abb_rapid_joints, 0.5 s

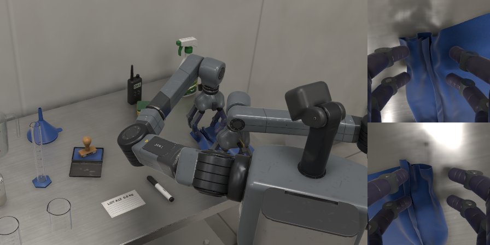R joints 86 1 -94 97 85 -86 -27, 471 227 41, 0 1 -100, -56 83 1, 55, tips 22 -37 176, 22 37 176, -22 37 176, -22 -37 176. L joints 50 52 -40 82 -116 102 -40, 653 347 43, 0 0 -100, 56 -83 0, 55, tips 22 37 176, 22 -37 176, -22 -37 176, -22 37 176. Torso joints 654. Camera -986 135 1332, 78 14 -61, 23 -97 7
T_ROB_R: MoveAbsJ [85.7,0.8,-94.1,97.1,85.2,-86.0,-27.4], vmax, fine, tool0;
T_ROB_R: g_MoveTo 54.7;
T_ROB_R: Set_thumb [22.0,-37.3,176.0];
T_ROB_R: Set_index [22.1,36.6,175.8];
T_ROB_R: Set_middle [-22.1,37.0,175.7];
T_ROB_R: Set_ring [-22.1,-36.9,175.9];
T_ROB_L: MoveAbsJ [50.1,52.4,-39.8,81.8,-115.7,101.7,-39.6], vmax, fine, tool0;
T_ROB_L: g_MoveTo 54.8;
T_ROB_L: Set_thumb [22.0,37.3,176.1];
T_ROB_L: Set_index [22.1,-36.7,175.9];
T_ROB_L: Set_middle [-22.1,-37.3,176.3];
T_ROB_L: Set_ring [-22.1,36.8,176.0];
Set_torso [654.1];

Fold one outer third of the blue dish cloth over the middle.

T_ROB_R: MoveAbsJ [87.3,4.7,-91.3,99.2,87.2,-88.5,-29.5], vmax, fine, tool0;
T_ROB_R: g_MoveTo 55.1;
T_ROB_R: Set_thumb [22.0,-37.2,175.8];
T_ROB_R: Set_index [22.1,36.7,175.7];
T_ROB_R: Set_middle [-22.1,37.3,175.7];
T_ROB_R: Set_ring [-22.1,-37.2,175.8];
T_ROB_L: MoveAbsJ [55.0,48.3,-40.9,79.2,-117.0,105.1,-38.5], vmax, fine, tool0;
T_ROB_L: g_MoveTo 54.6;
T_ROB_L: Set_thumb [22.0,37.5,176.1];
T_ROB_L: Set_index [22.1,-36.9,176.1];
T_ROB_L: Set_middle [-22.1,-37.5,176.3];
T_ROB_L: Set_ring [-22.1,37.0,175.9];
